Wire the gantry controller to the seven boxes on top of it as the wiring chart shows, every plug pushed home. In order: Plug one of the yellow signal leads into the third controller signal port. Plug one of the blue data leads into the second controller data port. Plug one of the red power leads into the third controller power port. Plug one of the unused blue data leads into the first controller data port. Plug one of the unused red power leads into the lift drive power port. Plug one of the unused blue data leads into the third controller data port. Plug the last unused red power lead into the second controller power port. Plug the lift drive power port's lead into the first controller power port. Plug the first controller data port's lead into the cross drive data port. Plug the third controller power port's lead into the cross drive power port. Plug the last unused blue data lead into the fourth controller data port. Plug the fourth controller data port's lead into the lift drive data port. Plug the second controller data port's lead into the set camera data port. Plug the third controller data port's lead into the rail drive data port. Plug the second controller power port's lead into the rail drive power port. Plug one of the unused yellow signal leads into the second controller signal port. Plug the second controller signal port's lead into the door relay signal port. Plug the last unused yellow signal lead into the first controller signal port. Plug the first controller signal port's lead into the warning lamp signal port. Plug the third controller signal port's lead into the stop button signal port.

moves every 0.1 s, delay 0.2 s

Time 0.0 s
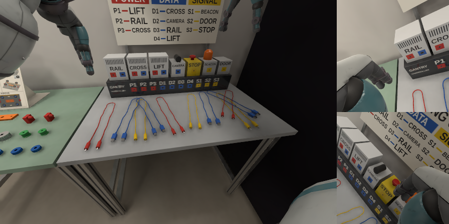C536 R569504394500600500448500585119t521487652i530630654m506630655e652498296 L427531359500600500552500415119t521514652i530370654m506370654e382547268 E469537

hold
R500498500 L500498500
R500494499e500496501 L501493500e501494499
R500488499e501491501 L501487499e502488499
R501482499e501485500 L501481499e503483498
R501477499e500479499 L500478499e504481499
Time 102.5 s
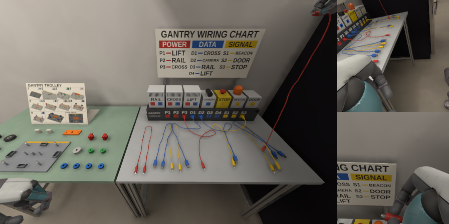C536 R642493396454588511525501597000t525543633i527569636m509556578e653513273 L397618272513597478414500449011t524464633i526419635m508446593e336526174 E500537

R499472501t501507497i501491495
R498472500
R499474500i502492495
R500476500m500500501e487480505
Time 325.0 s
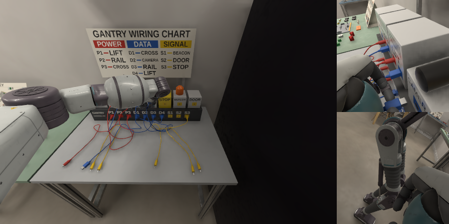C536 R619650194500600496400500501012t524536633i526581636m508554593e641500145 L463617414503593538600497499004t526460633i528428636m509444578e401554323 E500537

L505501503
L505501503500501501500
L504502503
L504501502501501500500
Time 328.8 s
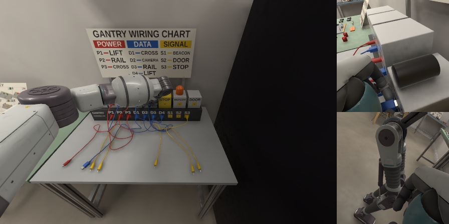C536 R619650193500600496400500501012t524536633i526581636m508554593e641500145 L466619421502592540600499497009t520463632i526423636m509444578e407555325 E500537

L500501489t503498501m500500507
Lm500500507
L500501500t502499501m500500507
Li500502500m500501508
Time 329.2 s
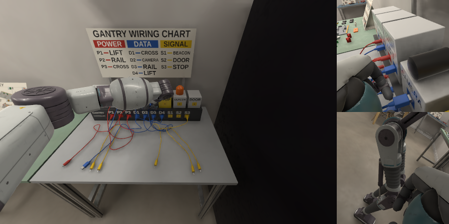C536 R619650194500600496400500501012t524536633i526581636m508554593e641499145 L466619416501592540600500497010t522463633i526421635m509445584e405554325 E500537

Lt501496500i500505500
hold
Lt501496500i501505500
Lt500497500i501505500
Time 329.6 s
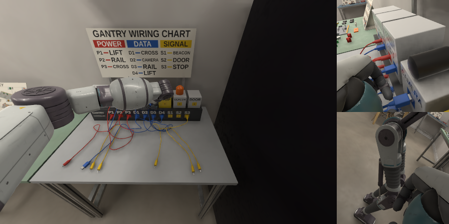C536 R619650193500600496400500501012t524536633i526581636m508554593e641499144 L466619415501592539600500497006t524461633i526424635m509445593e405555324 E500537

Li501505500
Lt500497500i501505500
Lt500501499i500501499
Lt501494496i501506496m500500498
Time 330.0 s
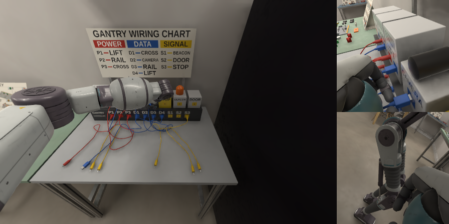C536 R619650193500600496400500501012t524536633i526581636m508554593e641499145 L466619415501592539600500497001t524458634i527428636m509445593e405555324 E500537

Lt501487493i502512492m500501496
Lt502482490i503517490
Lt502485493i503513493m500500496
Lt502489495i502511495m500500496
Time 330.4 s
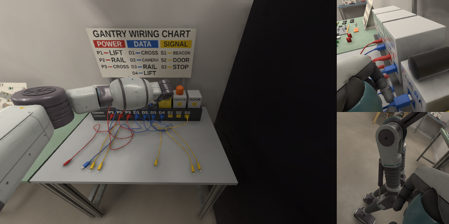C536 R619650193500600496400500501012t524536633i526581636m508554593e641499145 L466619415501592539600500497000t524458633i527429635m509446590e405555324 E500537

Lm500500496
Lt502490496i500510495m500500496
Lt502491496i501509495m500500496
Lt502489495i501510494m500500496
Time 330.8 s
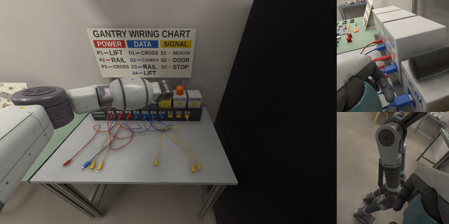C536 R619650193500600496400500501012t524536633i526581636m508554593e641499145 L466619415501592540600500497000t524458633i528429636m509446586e405555325 E500537

Lt502490496i501509495m500500496
Lt502491496
Lt502489495i502510494m500499498
Lt503488494i503512493m500498498
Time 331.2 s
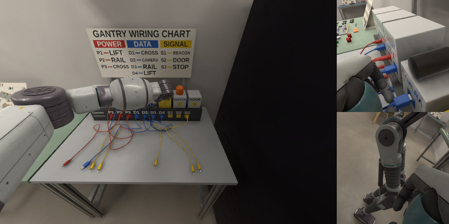C536 R619650193500600496400500501012t524536633i526581636m508554593e641499145 L466619415501592540600500497000t523458633i527429636m509446581e405555325 E500537

Lt502491496i502509495
L499500503
L500500506t501489495i501510494
L500500507t502488494i502512493
L501500508t504486493i503514492
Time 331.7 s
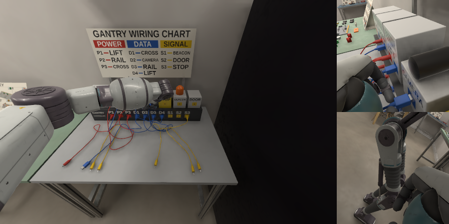C536 R619650194500600496400500501012t524536633i526581636m508554593e641499145 L466619416501592539600500497001t523458633i527429636m509444578e405555325 E500537

L500500510t504485493i503515492
L500500512t504483492i503516491
L500500513t504482491i503517490
L500500513
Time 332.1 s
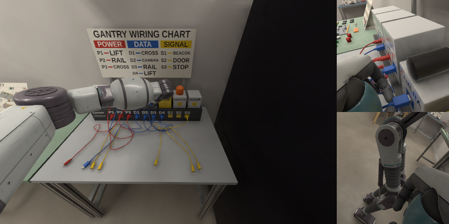C536 R619650194500600496400500501012t524536633i526581636m508554593e641499145 L466619417501592539600500497000t522457633i527429635m509444578e406555326 E500537

L500500515
L500500516501500500500
L500503503500500500500
L500503502
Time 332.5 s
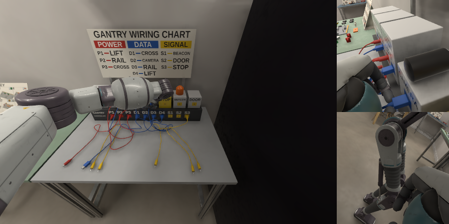C536 R619650194500600497400500501012t524536633i526581636m508554593e641500146 L466619419501592540600500497000t521457633i527429635m509444578e407555326 E500537

hold
hold
hold
L500501504t502491496i502508496
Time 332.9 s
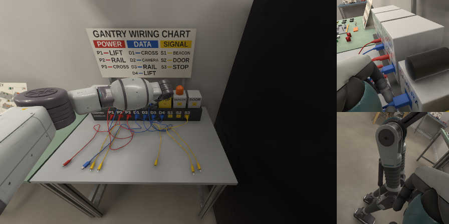C536 R619650194500600496400500501012t524536633i526581636m508554593e641499145 L466620417502592540600499498000t523457633i527430635m509444578e406556325 E500537

L500501503t499500500i500501500
Lt500501500i500499500
hold
L501501502t500501500i500499500
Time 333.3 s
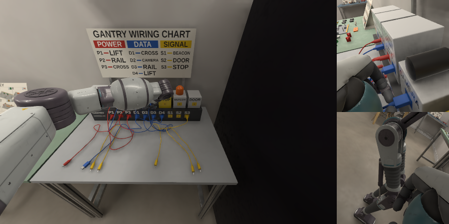C536 R619650194500600496400500501012t524536633i526581636m508554593e641499145 L466620417501592540600499498000t523457633i527430635m509444578e406556325 E500537

Lt500502500i500499500
Lt500506500i499495500m500500501
Lt501507500i499490500m500501506
Lt501505500i498489501m500500507
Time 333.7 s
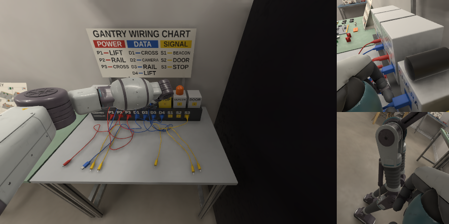C536 R619650193500600496400500501012t524536633i526581636m508554593e641499145 L466620417501592540600500498003t523459633i527428635m509444578e406556325 E500537

Lt501501500i499495501m500500507
Lm500500507
Li500502500m500501506
Lm500501505
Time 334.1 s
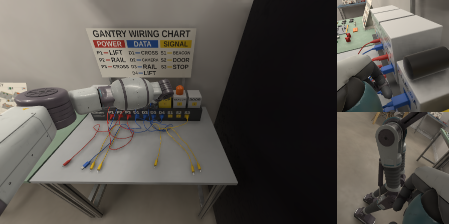C536 R619650193500600496400500501012t524536633i526581636m508554593e641499145 L466620417501592540600500497013t524465633i526418635m509444585e406556325 E500537

L500500499m500501503
hold
Lm500500501
hold
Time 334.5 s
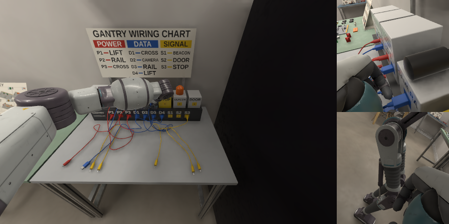C536 R619650193500600496400500501012t524536633i526581636m508554593e641499145 L466620417501592540600500497011t524464633i526420635m509446592e406556325 E500537

hold
L500496499
L500491496t500501500
L500487486e492491498
L500485476t501502500i500499500
L501484467499502500500
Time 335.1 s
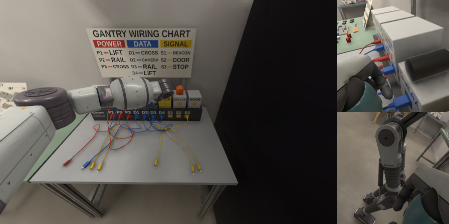C536 R619650193500600496400500501012t524536633i526581636m508554593e641499144 L466618416501592540600500497011t524464633i526420635m509446593e405555324 E500537

L502485461499506500500t500501500i500498500e476493490
L505491459500517500500t500501500e467491485
L508498461500527500500e462492481
L510503468500532500500e460494478
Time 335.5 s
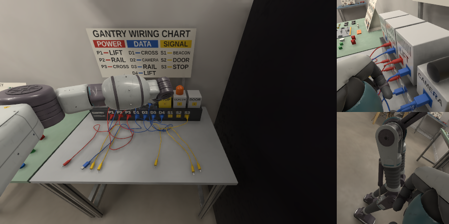C536 R619650193500600496400500501012t524536633i526581636m508554593e640499144 L467611402504592540600500491013t524465633i526418635m509446593e394551320 E500537

L510505476500534499500e462496477
L510506482500534499500e462497475
L510507484500534499500e463499474
L511506484500535498500e465499473
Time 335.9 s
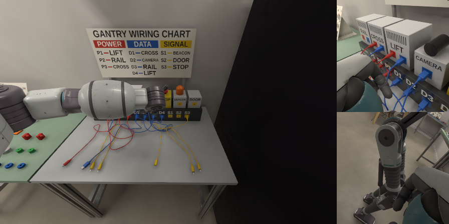C536 R619650193500600496400500501012t524536633i526581636m508554593e641499145 L472612389521592534585500448014t524466633i526418635m509446593e378549311 E500537

L511507483500535498500e467500473
L511505484501534498500e470499474
L510504484501534497500e472498474
L510504485500535497500e477497477
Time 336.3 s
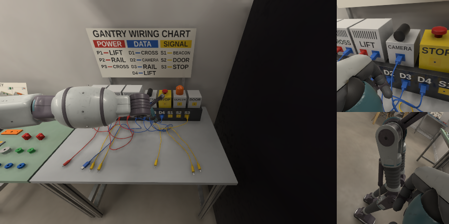C536 R619650193500600496400500501012t524536633i526581636m508554593e641499145 L477615382535591520550500414014t524466633i526417635m509446593e366548301 E500537

L509505485500535498500e483496482
L510506487500534498500e488491488
L510506488499533498500
L510503489499531498500e500482500
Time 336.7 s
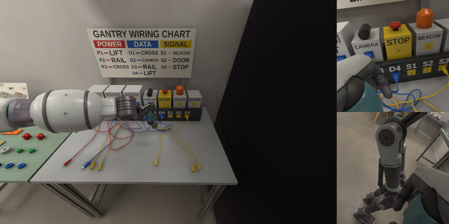C536 R619650194500600496400500501012t524536633i526581636m508554593e641500145 L482617376541591504509500400014t524466633i526417635m509446593e360547295 E500537

L509503491499527498500e505479505
L508503492500524498500e506485506
L509504492500524498500
L509504492499524498500e506517507
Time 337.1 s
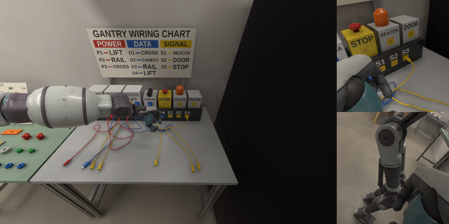C536 R619650193500600496400500501012t524536633i526581636m508554593e641499145 L486619369540590483462499407014t524466633i526417635m509446593e361538295 E500537

L510505492499525499500e507532508
L511506489499528499500e511537510
L514505486499531498500e517538514
L517505485499533498500
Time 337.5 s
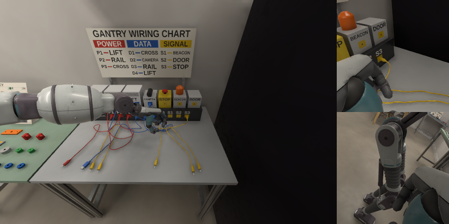C536 R619649193500600496400500501012t524536633i526581636m508554593e640499145 L489620365533590471436499423014t524466633i526417635m509446593e363544298 E500537

L518507483498534499500
L518506484498534500500
L516508483498534500500e539514526
L514510482499534500500e540511525
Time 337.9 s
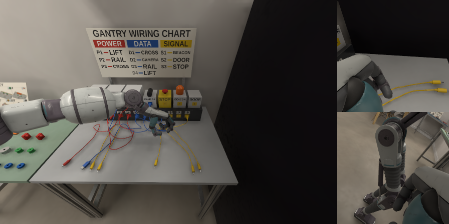C536 R619649193500600496400500501012t524536633i526581636m508554593e640499144 L495622358518589459408500460014t524466633i526417635m509446593e372558305 E500537

L511512481499533500500e540510523
L506520481499532501500e537513519
L502523483499528501500e532512515
L499520488499519501500e521509509
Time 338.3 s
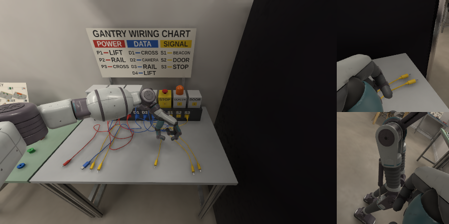C536 R619650193500600496400500501012t524536633i526581636m508554593e641499145 L500626350497589454400501507014t524466633i526417635m509446593e387564314 E500537

L498512493499510501500
L498506497
hold
hold
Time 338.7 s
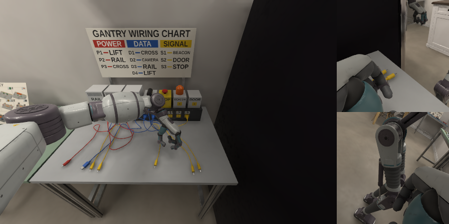C536 R619650193500600496400500501012t524536633i526581636m508554593e640499144 L499634345484588456406500535014t524466633i526417635m509446593e396567318 E500537

hold
L501500500500501500500
hold
L500500500500500500500 B500501500
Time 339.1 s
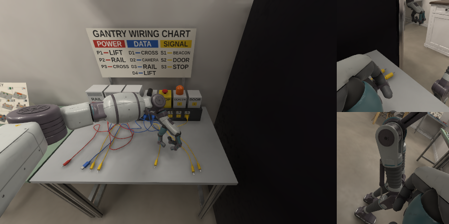C536 R619650193500600496400500501012t524536633i526581636m508554593e640499144 L499634345483588456407500536014t524466633i526417635m509446593e396568319 E500537

B500503500
B500507500
B500510500
B500514500
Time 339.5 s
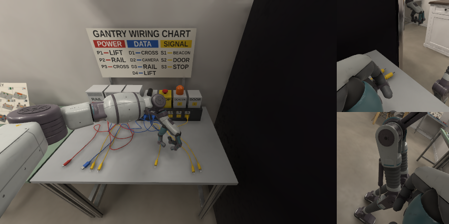C536 R619650193500600496400500501012t524536633i526581636m508554593e640499144 L499634345483588456407500537014t524466633i526417635m509446593e396568319 E500537

B500517500
B500520500
B500522499
B500525499
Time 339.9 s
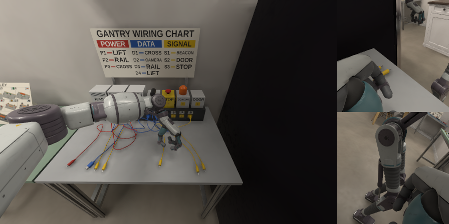C536 R619650193500600496400500501012t524536633i526581636m508554593e641499144 L499634345483588456407500537014t524466633i526417635m509446593e397568319 E500537

B500528499
B500530500
B500532500
B500534500
